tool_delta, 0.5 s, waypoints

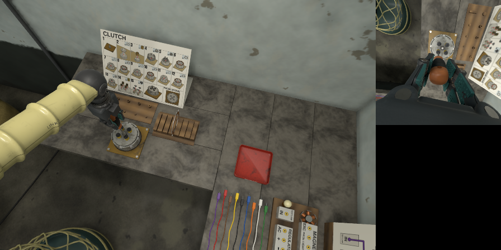R -272 797 374, -1 100 1, 42 -1 91, 31. Base. Camera 1071, 0 91 40, 100 0 0

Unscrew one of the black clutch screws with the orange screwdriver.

R497500505500500500470 B500500500
